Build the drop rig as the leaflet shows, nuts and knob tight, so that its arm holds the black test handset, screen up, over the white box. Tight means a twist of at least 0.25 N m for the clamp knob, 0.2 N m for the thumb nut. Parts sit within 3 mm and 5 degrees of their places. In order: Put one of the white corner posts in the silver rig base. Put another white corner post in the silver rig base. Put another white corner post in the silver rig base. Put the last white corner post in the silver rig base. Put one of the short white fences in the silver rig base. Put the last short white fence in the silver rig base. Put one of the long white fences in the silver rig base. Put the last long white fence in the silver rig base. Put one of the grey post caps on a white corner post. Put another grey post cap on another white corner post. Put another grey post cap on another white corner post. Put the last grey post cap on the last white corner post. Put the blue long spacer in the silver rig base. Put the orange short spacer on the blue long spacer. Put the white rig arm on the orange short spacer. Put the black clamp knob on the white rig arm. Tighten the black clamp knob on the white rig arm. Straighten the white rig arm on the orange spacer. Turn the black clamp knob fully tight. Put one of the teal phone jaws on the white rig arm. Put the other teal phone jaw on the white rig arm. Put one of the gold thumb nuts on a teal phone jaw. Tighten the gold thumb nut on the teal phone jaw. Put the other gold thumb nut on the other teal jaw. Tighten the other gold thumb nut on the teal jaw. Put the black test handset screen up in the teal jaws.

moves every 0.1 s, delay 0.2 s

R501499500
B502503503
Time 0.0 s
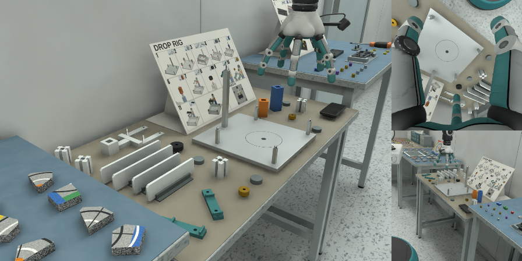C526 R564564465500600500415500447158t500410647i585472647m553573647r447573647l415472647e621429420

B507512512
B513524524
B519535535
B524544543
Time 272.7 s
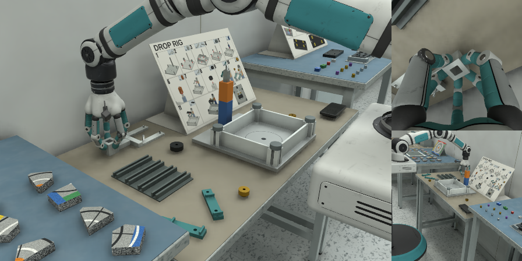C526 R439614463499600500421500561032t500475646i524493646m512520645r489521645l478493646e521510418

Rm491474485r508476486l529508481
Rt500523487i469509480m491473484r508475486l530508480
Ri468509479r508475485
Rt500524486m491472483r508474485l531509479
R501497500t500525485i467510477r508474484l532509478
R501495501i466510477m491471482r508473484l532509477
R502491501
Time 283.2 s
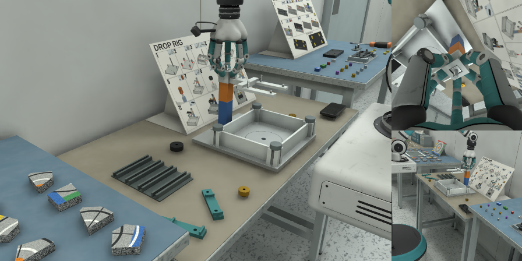C526 R523573499501600498562502578032t500474646i523492646m512519645r487519645l478492646e569466421

Rt500501500i499500500m500499500r500499500l501500500
Rt500499500i501500500m501500500r499500500l499500500
Rm501500500r499500500
Rt500500499m501500500r499500500
Rt500500499i500499500m501500500r498500500l500500499
Rt500496500i504498500m504504500r496504500l496498500
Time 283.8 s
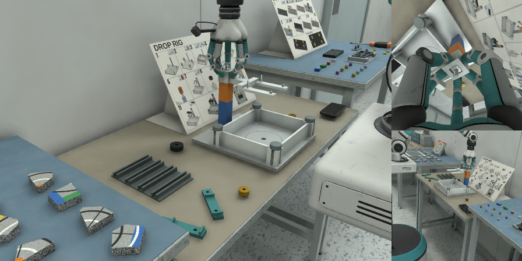C526 R523573499501600498562501578036t500472647i526491647m513521646r487521645l476492647e569466421

Rt500490500i509496499m509509500r492508500l488496500
Rt500488500i513496499m511511500r490511500l486496500
Rt500493500i509498500m507508500r493508501l490497500
Rt500498500r497504501
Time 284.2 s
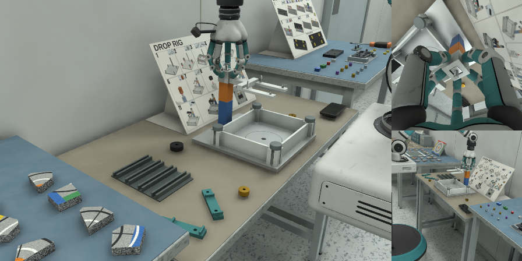C526 R523573499501600497562502578045t500467646i529490646m516524646r484524645l472490646e569466421

Ri500500501m500501501
hold
hold
R501497500
R501494500
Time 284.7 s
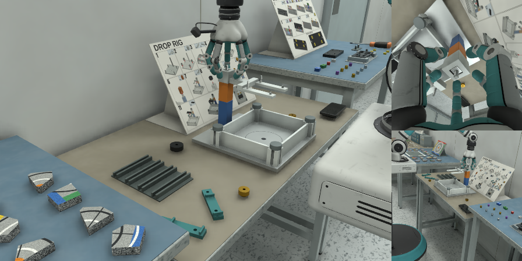C526 R523573499501600498562502578063t500461646i537488647m523532647r477532646l463488646e569466421

R501489500
R501483500
R501479500
R501478499
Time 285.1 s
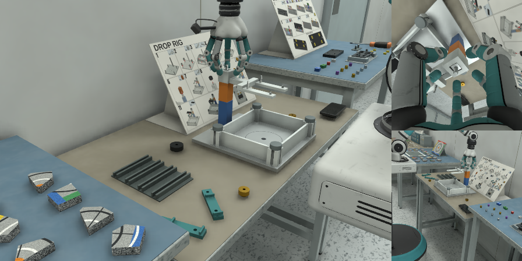C526 R523569499501600498562501578062t500461646i537488647m523532647r477532646l463488646e570465420

R500483499
hold
hold
hold
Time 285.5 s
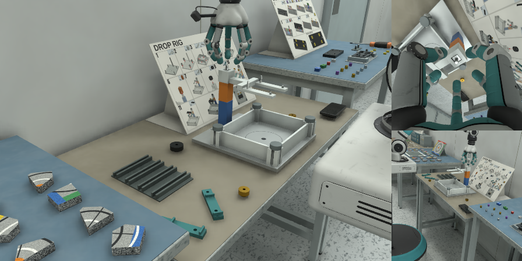C526 R523562499501600498562501578062t500461646i537488647m523532647r477532646l463488646e571464418

hold
R499499497500497500500
R497498495500494500500
R493498491501490500500
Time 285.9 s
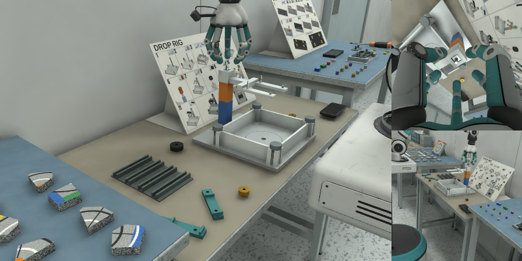C526 R523562499501600498561502580062t500461646i537488647m523532647r477532646l463488646e571464418

R489498487501486501500
R486498485500483501500
R486497485500482500500
R486498485501481500500
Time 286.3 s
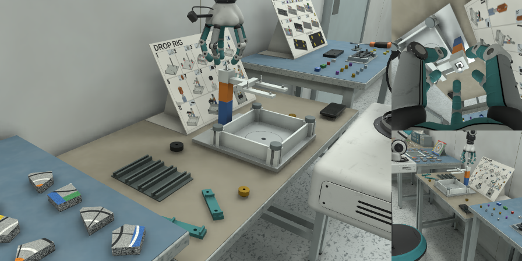C526 R519562495500600499547501588062t500461646i537488647m523532647r477532646l463488646e570463416

R486498484501481501500
R486498484500482501500
R485499484500482501500
R485501485500482500500
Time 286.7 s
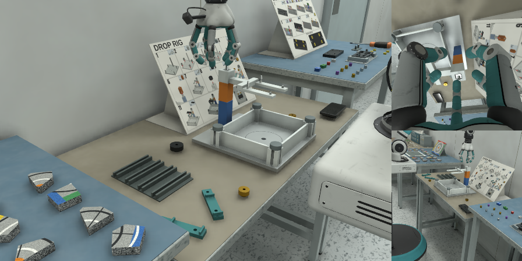C526 R512561488500600500520500598062t500461646i537488647m523532647r477532646l463488646e569462413

R485503486500482500500
R486507488500481501500
R487511488500481501500
R488514489500482500500
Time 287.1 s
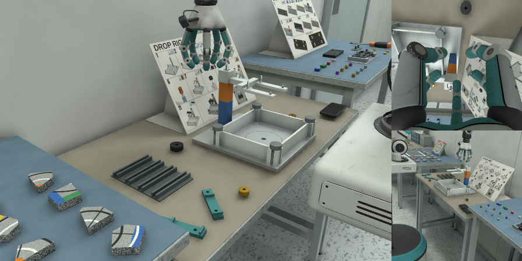C526 R505563482500600500493500600062t500461646i537488647m523532647r477532646l463488646e567461410

R488514489500482500500
R488513489500482500500
R488512489500481500500
R489512490500481500500
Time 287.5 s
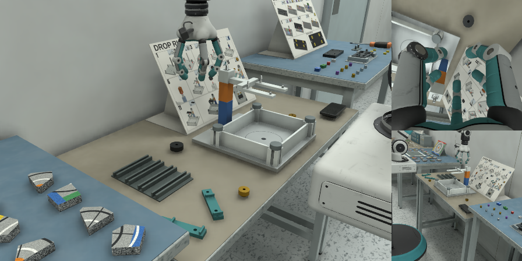C526 R499569477500600500465500594062t500461646i537488647m523532647r477532646l463488646e564463410

R489513490500482501500
R488513490500482501500
R487512490500482500500
R488513490500482500500
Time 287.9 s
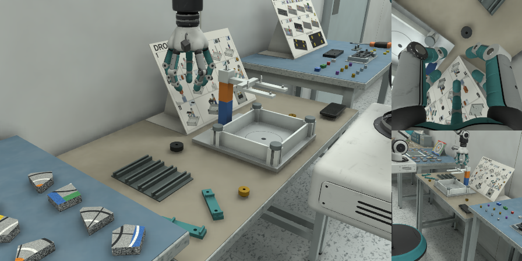C526 R494575473500600500440500580062t500461646i537488647m523532647r477532646l463488646e560464411

R491515492500481501500
R495516494500481501500
R497516496500482500500
R499517497500482500500
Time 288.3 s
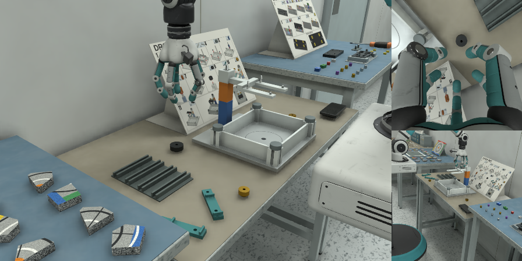C526 R489582469500600500418500557062t500461646i537488647m523532647r477532646l463488646e556467411

R500518498500482500500
R500518498500482500500
R499519498500482500500
R499518498500481501500
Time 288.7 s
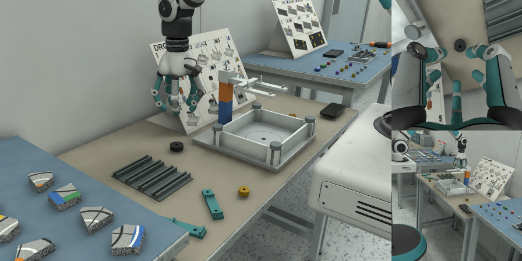C526 R488589468500600500407500536062t500461646i537488647m523532647r477532646l463488646e553469413

R499518499500481501500
R499518499500483500500
R498517498500485500500
R499517498500489500500
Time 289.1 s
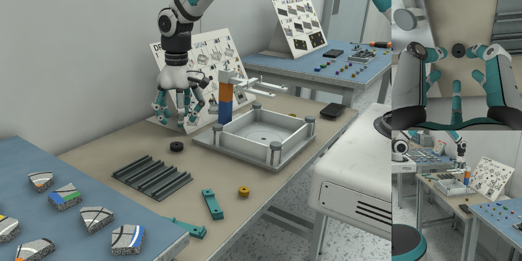C526 R487598467500600500400500509062t500461646i537488647m523532647r477532646l463488646e550472415

R500517499500493500500
R500516500
R500514500500499501500
R500510500
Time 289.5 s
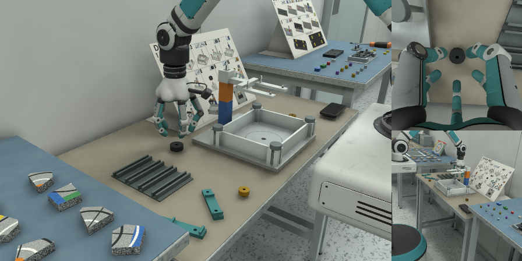C526 R486605466500600500400500494062t500461646i537488647m523532647r477532646l463488646e547476417

R501506500
hold
hold
hold
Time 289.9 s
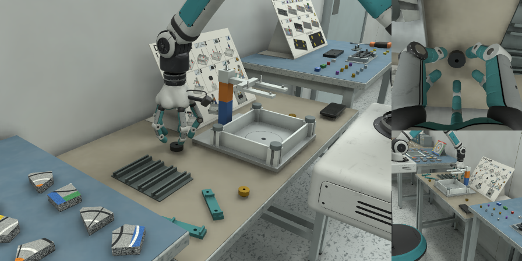C526 R486610466500600500400500493062t500461646i537488647m523532647r477532646l463488646e545478419

hold
hold
R501499501
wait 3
R502501500
R502504500
R502508500
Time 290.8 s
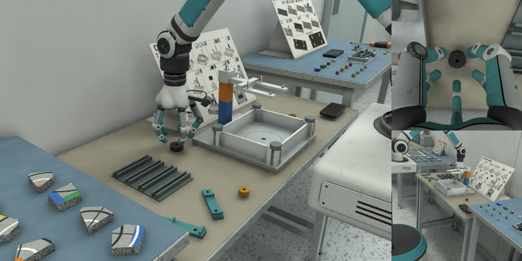C526 R486610467500600500400500493062t500461646i537488647m523532647r477532646l463488646e545479419

R502510500
R502511500
R502511500501500500500
R501508500
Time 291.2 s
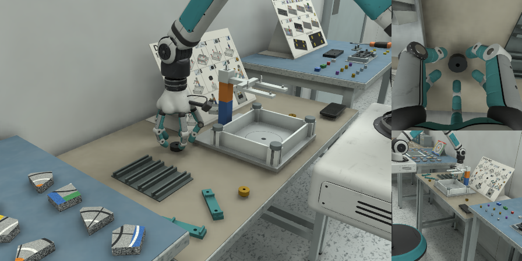C526 R486614467500600500400500493062t500461646i537488647m523532647r477532646l463488646e544480420

R500504500500500500500
R501501500
hold
R501499500
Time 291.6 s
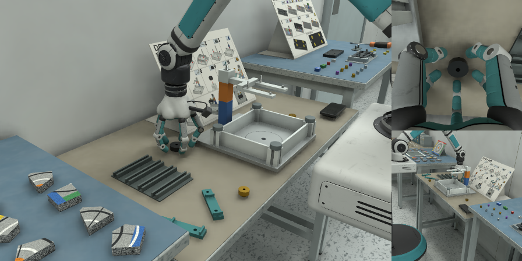C526 R486617467500600500400500493062t500461646i537488647m523532647r477532646l463488646e542482421

hold
Rt500501500i498501499m499498499r501499500l501501500
Rt500504500i495502499m497495499r503496500l504502500
Ri495502500m497495500
Rt500504500r503496500l504501500
Rt500504500i496501500m498497500r503496500l504501500
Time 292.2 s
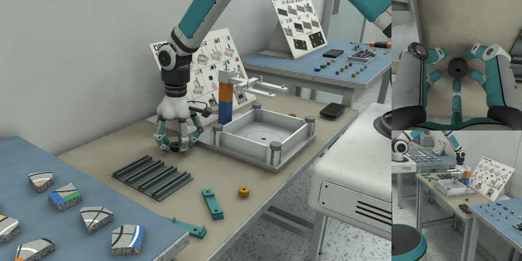C526 R486617467500600500400500493057t500463646i534489646m521529646r479530646l464489646e542482421

Rt500504500i495502500m497496500r503496500l504501500
Rt500504500i495502500m497496500r503496500l504501500
Rt500504500i496502500m497496500r503496500l504501500
Rt500504500i495501500m497496500r503496500l504501500
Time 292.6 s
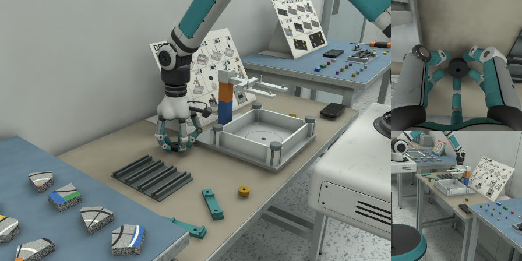C526 R486617467500600500400500493047t500468646i529490647m518525647r482525646l469490646e542482421

Rt500504500i495501500m497496500r503496500l504501500
Rt500504500i495501500m497496500r503496500l504501500
Rt500504500i498501500m497496500r503496500l504501500
Rt500499500i500500499m500500499r500500499l504502500
